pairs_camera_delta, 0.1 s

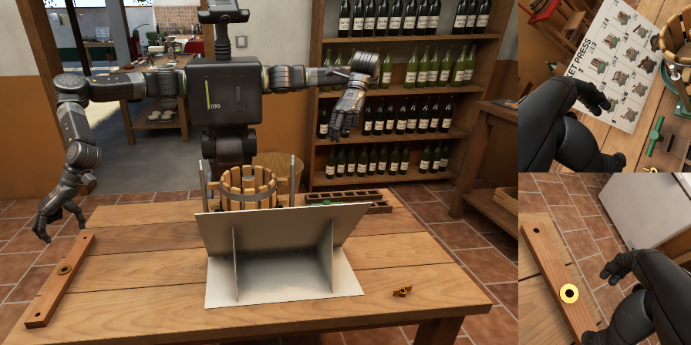R -547 165 867, 2 89 45, -77 30 -56, 70, tips 15 4 124, 24 89 125, 7 89 125, -10 41 66, -21 39 59. L 248 -117 946, 1 89 45, 57 -38 73, 58, tips 15 -10 124, 24 -83 126, 7 -83 125, -10 -40 66, -21 -39 60. Base. Camera 664, -2 -89 -45

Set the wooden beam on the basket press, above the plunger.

R: position x=-2 y=+26 z=+1 rotation rx=+0.2 ry=+8.9 rz=+4.5 grip=-1 thumb thumb_x=+0 thumb_y=+1 thumb_z=+0 index index_x=+0 index_y=+0 index_z=+0 middle middle_x=+0 middle_y=+0 middle_z=+0 ring ring_x=+0 ring_y=+0 ring_z=+0 little little_x=+1 little_y=+0 little_z=-1 | L: position x=+38 y=-5 z=-6 rotation rx=+0.1 ry=+0.1 rz=-0.3 grip=-1 thumb thumb_x=+0 thumb_y=+0 thumb_z=+0 index index_x=+0 index_y=+0 index_z=+0 ring ring_x=+0 ring_y=+0 ring_z=+0 little little_x=+1 little_y=+0 little_z=-1 | base forward=+0 left=+0 turn_left=+0.0
